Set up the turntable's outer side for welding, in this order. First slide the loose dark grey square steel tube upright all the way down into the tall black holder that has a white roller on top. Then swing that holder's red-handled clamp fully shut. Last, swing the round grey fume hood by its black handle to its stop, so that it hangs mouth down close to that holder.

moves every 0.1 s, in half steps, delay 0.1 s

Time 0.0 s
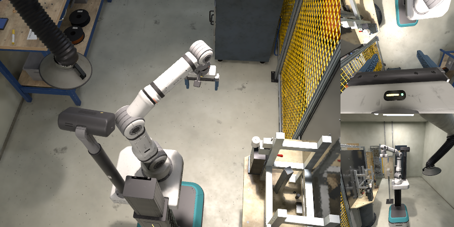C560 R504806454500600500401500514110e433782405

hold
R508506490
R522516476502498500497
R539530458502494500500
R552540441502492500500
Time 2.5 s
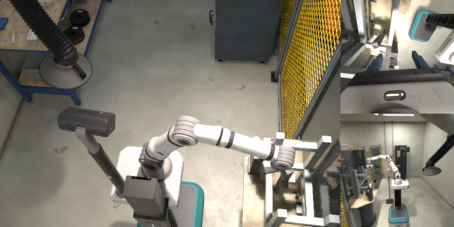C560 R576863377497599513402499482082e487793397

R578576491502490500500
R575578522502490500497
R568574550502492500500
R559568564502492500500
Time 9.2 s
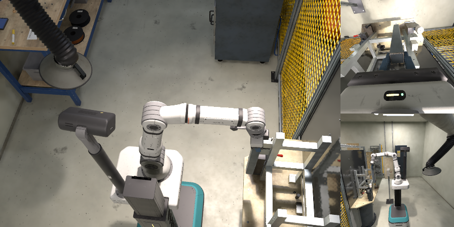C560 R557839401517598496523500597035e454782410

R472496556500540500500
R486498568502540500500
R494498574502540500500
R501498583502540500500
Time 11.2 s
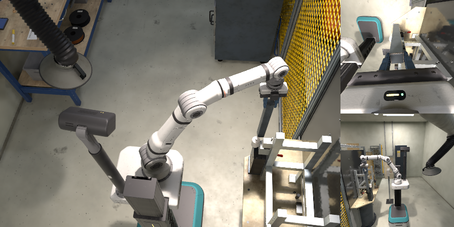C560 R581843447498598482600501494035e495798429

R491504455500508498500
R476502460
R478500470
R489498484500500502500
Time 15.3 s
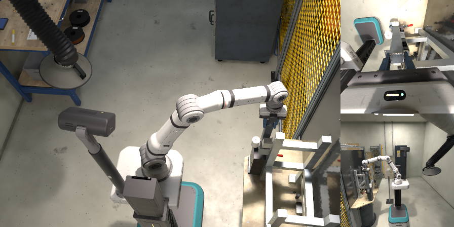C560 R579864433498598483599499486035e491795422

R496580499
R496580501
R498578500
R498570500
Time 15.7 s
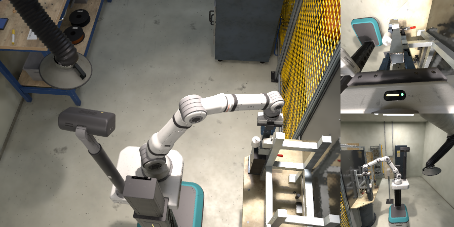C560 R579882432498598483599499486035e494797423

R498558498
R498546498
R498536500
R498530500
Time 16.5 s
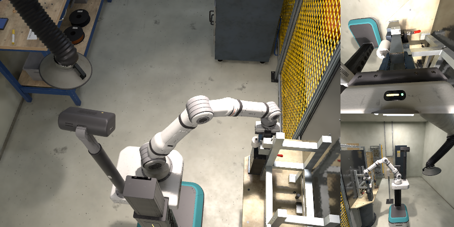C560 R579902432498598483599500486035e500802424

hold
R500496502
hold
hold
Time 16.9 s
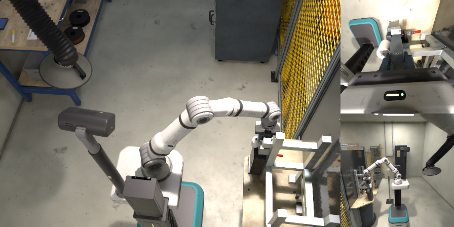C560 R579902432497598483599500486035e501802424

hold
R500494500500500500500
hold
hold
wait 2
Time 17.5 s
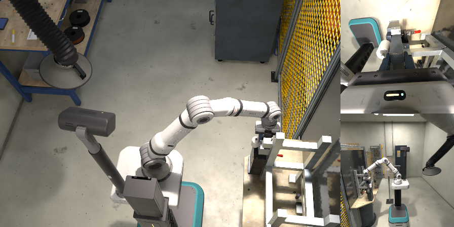C560 R580902432497598483599500486035e501802425

R498500500500500500515
R498500500500500500513
hold
hold
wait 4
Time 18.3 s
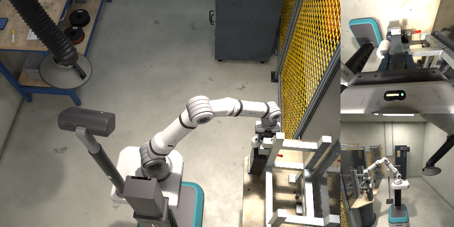C560 R579902432497598483599500486044e501802425

R500496510
R503492528
R511492547496500501493
R524494561488500502500
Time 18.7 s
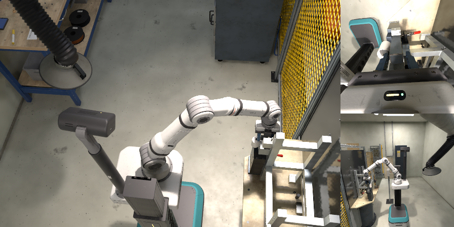C560 R580901435497598482599500486048e501802426

R540512560476500502489
R552536549468500504500
R552566527464500505490
R547586499466500504500
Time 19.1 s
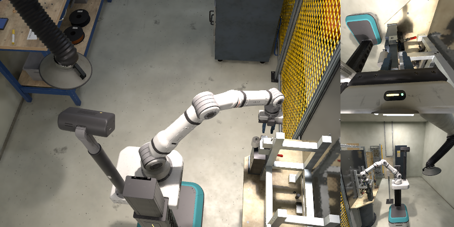C560 R587903446495595469599500486029e509812436

R541600482468500504493
R538602475468500504500
R538604477468498504494
R538602477468498504500
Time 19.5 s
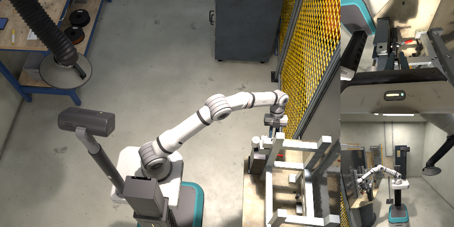C560 R596922444492585448599500485015e523833444

R536598477470498504493
R534592477472500503500
R525580473478500502500
R512566465486500501500
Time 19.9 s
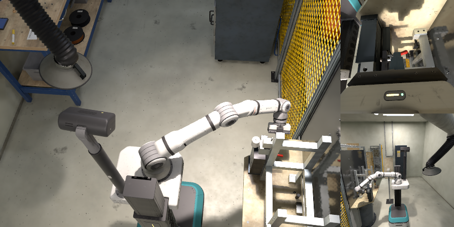C560 R603942440490572431599500485000e532860448

R504546458
R500532457
R503510463500498500500
R507484474
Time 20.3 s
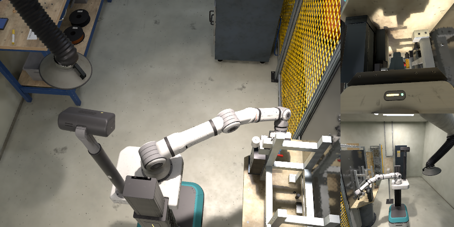C560 R605953432489567427599500485000e534871446

R510460486
R509454492
R503452493
R497454494
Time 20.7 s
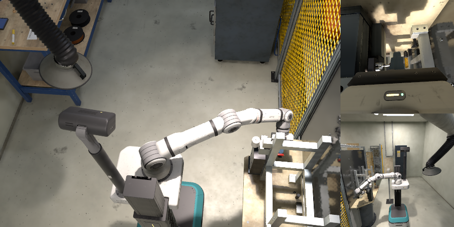C560 R607948429490567426599500486000e535866444

R493460495
R491466496
R493476495
R495488497
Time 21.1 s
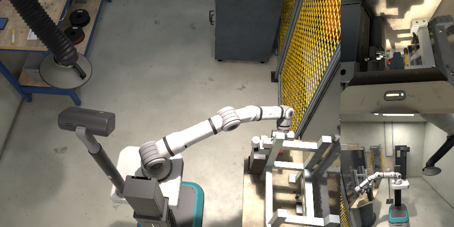C560 R606940428490567426599500486000e533860444

R498498500
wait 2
R498498500
R498496500
R496494501
R496492499
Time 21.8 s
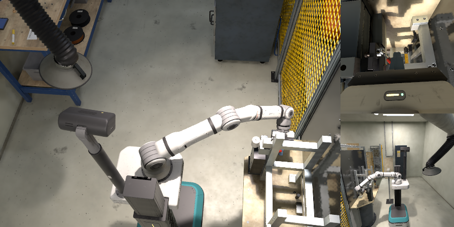C560 R605938428490567426599500486000e533858444

R494492499
R498498500
hold
hold
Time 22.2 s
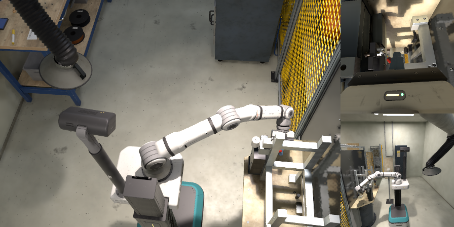C560 R605938428490567426599500486000e533857444

hold
R498498500
hold
R502492510
R505480528
R508464543
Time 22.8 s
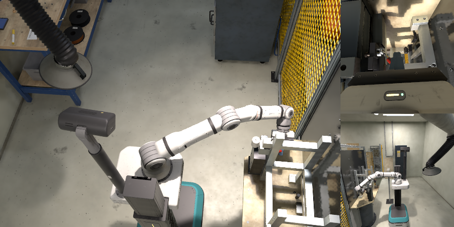C560 R605938428490567426599500486000e533858444

R507458550500498500500
R501444551500492500500
R489424551502482498500
R481408550504474497500
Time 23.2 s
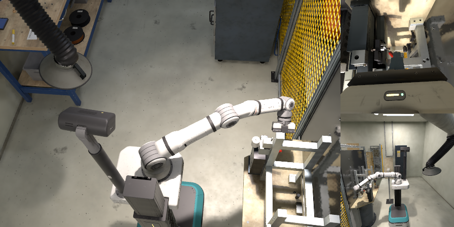C560 R607930438491567426599500488000e531858448

R474400548504470497500
R470404546504468497514
R463406544504464497507
R454416539504462497500
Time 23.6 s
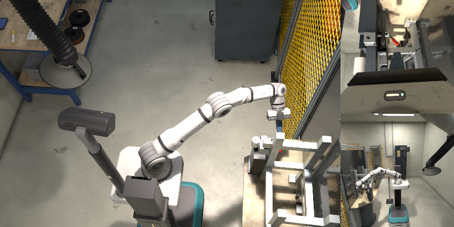C560 R602911448508569428600498508000e521836451

R447430530506462497500
R439446524506462499494
R436458516506462499500
R431466513506460499500
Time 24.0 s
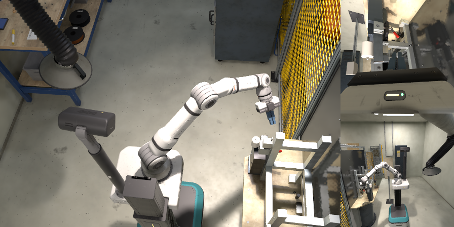C560 R591896454528570435594495535004e504813449

R430470509506460499500
R431468511506460499503
R431468511506462499500
R431468513506462501500
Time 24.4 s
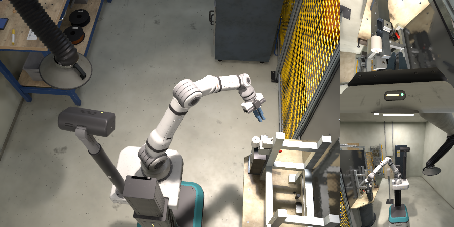C560 R577890456546572448580492560008e486798442

R432468515506462501500
R430468517506460501503
R431466521506460501500
R431466525506460501500
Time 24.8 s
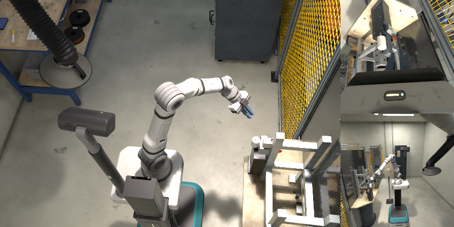C560 R563883459559574466560489579011e469788433

R433466531506462501500
R433466533506462501503
R434464537507460503500
R434464539505460503500
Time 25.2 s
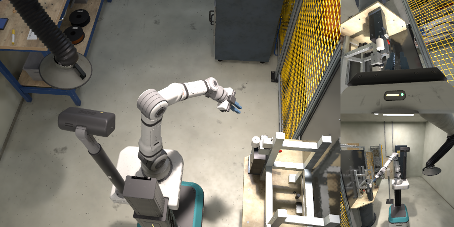C560 R549876465565575486536485592014e453782421

R434464541505460503500
R435464543505460503500
R433464543507460505500
R433464543507460505504
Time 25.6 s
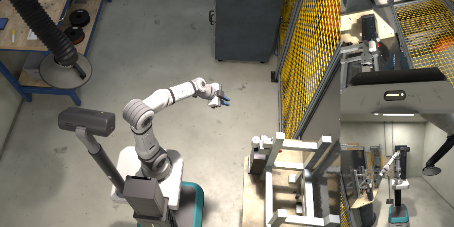C560 R534868474564576510505482598014e438781407

R433464545505460505500
R434464547505460503505
R434466547505460505500
R433468545505460505500
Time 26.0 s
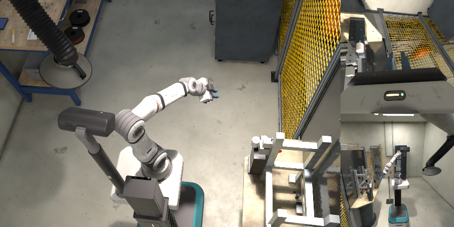C560 R521862482558577528482479596019e432782400

R432468547503460506500
R432468549503460506503
R432468549503460507500
R434470549503460507500
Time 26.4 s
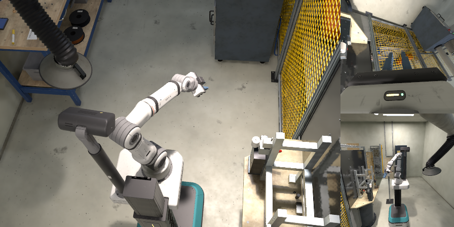C560 R507855491546577544457476587022e429783394

R432470549503460507500
R432472547503460507500
R429472544501460508500
R428472540501458506504
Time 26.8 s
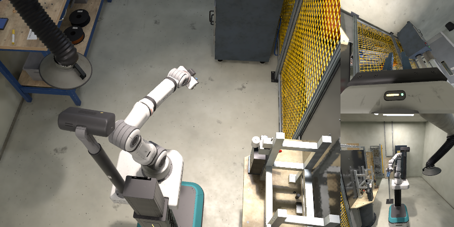C560 R494849501528578556436472571022e429784391

R425474536501458506500
R425474534501460508505
R422476531500460508500
R422476527500458508500
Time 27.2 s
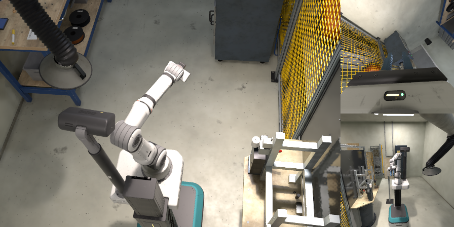C560 R479844508509578562419469550027e431784391

R419476523500458508500
R418476519500460508503
R418478518499460506500
R417478514499458506500
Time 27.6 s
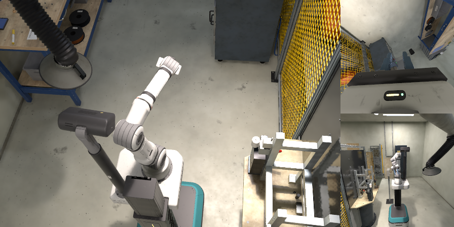C560 R462839512488578561410465526030e433783392

R417478512497458507500
R416478506497458507500
R415480504499460504500
R414480498499460504504
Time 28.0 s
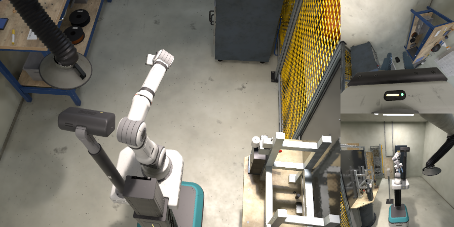C560 R446835514468578554407463500030e436783395

R414480496498458502500
R413482492498458502505
R413484490500460502500
R412484488500460502500
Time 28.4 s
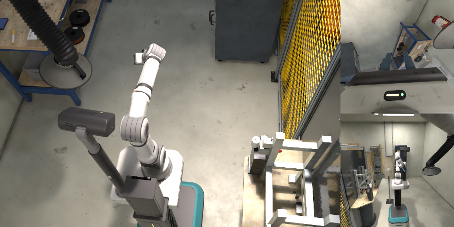C560 R426831513452578540412462471035e439782398

R414484488500458502500
R415486490498458502503
R415488490498460502500
R414488488498460502500
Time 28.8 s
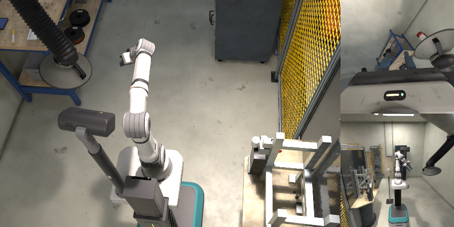C560 R411828511443578527423461450038e441782402

R414490486500460500500
R414492488500458500503
R416492487500458502500
R419492489498460502500
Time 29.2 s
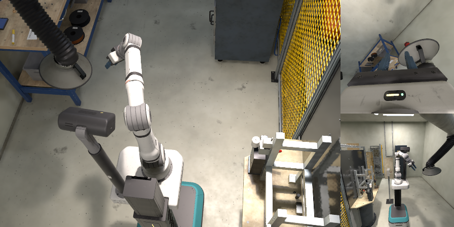C560 R393826508438578510440462430041e441781410

R422492488498462502500
R429494489500466500500
R439496491500472500500
R454496492500478502503
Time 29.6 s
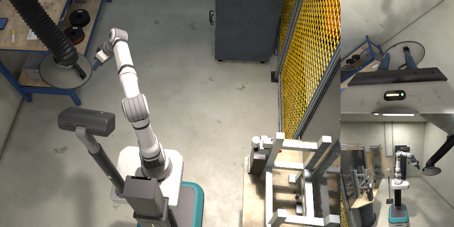C560 R377824505438578493461461417041e438782420

R468496494500484502500
R481496495500490500500
R491498498
hold
